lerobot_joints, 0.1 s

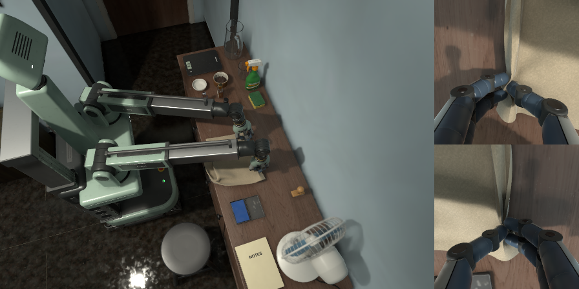R joints 14 97 269 0 -94 -14, 727 -341 845, 6 -2 -100, 100 1 6, 0, tips 0 -7 146, 12 5 147, -12 4 147. L joints -26 97 266 0 -80 26, 725 -161 847, 25 -12 -96, -97 -2 -25, 0, tips 0 8 146, 12 -6 147, -12 -5 147. Torso joints 492. Camera 397 -777 2134, 12 43 -89, 96 -27 0
{"right_j1.pos": 14.1, "right_j2.pos": 97.4, "right_j3.pos": 269.2, "right_j4.pos": -0.2, "right_j5.pos": -94.0, "right_j6.pos": -14.4, "right_grip.pos": 0, "right_thumb_x.pos": 0.0, "right_thumb_y.pos": -7.3, "right_thumb_z.pos": 146.1, "right_index_x.pos": 11.5, "right_index_y.pos": 4.9, "right_index_z.pos": 147.0, "right_middle_x.pos": -11.5, "right_middle_y.pos": 4.4, "right_middle_z.pos": 146.8, "left_j1.pos": -26.1, "left_j2.pos": 96.8, "left_j3.pos": 266.4, "left_j4.pos": 0.1, "left_j5.pos": -80.3, "left_j6.pos": 26.3, "left_grip.pos": 0, "left_thumb_x.pos": 0.0, "left_thumb_y.pos": 8.2, "left_thumb_z.pos": 145.9, "left_index_x.pos": 11.5, "left_index_y.pos": -5.6, "left_index_z.pos": 147.3, "left_middle_x.pos": -11.5, "left_middle_y.pos": -5.5, "left_middle_z.pos": 146.9, "t1.pos": 491.6}

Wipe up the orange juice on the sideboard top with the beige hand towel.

{"right_j1.pos": 14.2, "right_j2.pos": 96.3, "right_j3.pos": 269.3, "right_j4.pos": -0.2, "right_j5.pos": -93.4, "right_j6.pos": -14.5, "right_grip.pos": 0, "right_thumb_x.pos": 0.0, "right_thumb_y.pos": 32.3, "right_thumb_z.pos": 115.4, "right_index_x.pos": 11.5, "right_index_y.pos": -27.9, "right_index_z.pos": 126.2, "right_middle_x.pos": -11.5, "right_middle_y.pos": -27.1, "right_middle_z.pos": 125.9, "left_j1.pos": -26.1, "left_j2.pos": 95.7, "left_j3.pos": 266.6, "left_j4.pos": 0.2, "left_j5.pos": -79.8, "left_j6.pos": 26.3, "left_grip.pos": 0, "left_thumb_x.pos": 0.0, "left_thumb_y.pos": -30.8, "left_thumb_z.pos": 116.0, "left_index_x.pos": 11.5, "left_index_y.pos": 27.2, "left_index_z.pos": 125.7, "left_middle_x.pos": -11.5, "left_middle_y.pos": 26.5, "left_middle_z.pos": 125.7, "t1.pos": 491.6}
